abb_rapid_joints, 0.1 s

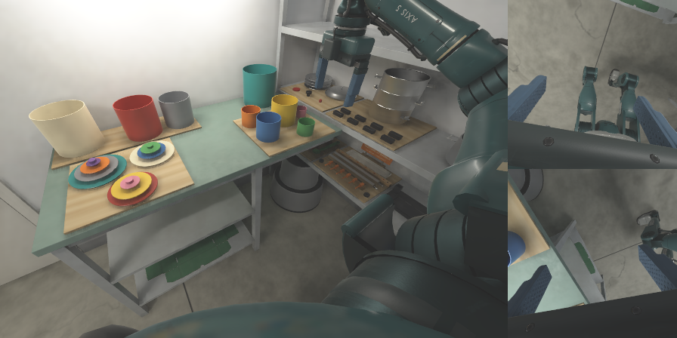R joints 117 77 -92 86 -85 115 -65, 401 -499 331, 0 0 -100, -97 26 0, 110. L joints 110 44 -71 107 -65 115 -109, 374 183 382, 0 0 -100, 0 -100 0, 110. Torso joints 374. Base. Head -35 42. Camera 97 -48 529, 61 -43 -67, -57 -82 0
T_ROB_R: MoveAbsJ [117.3,76.8,-91.8,85.8,-85.4,115.1,-65.2], vmax, fine, tool0;
T_ROB_R: g_MoveTo 110.0;
T_ROB_L: MoveAbsJ [109.5,43.9,-71.4,107.0,-65.0,115.3,-108.8], vmax, fine, tool0;
T_ROB_L: g_MoveTo 110.0;
Set_torso [373.9];
Set_base [0.0,0.0,0.0];
Set_head [-34.9,42.0];

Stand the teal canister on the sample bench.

T_ROB_R: MoveAbsJ [117.3,76.8,-91.8,85.6,-85.4,115.0,-65.3], vmax, fine, tool0;
T_ROB_L: MoveAbsJ [109.6,43.7,-71.4,106.9,-65.0,115.3,-108.8], vmax, fine, tool0;
Set_base [4.3,-11.7,0.9];
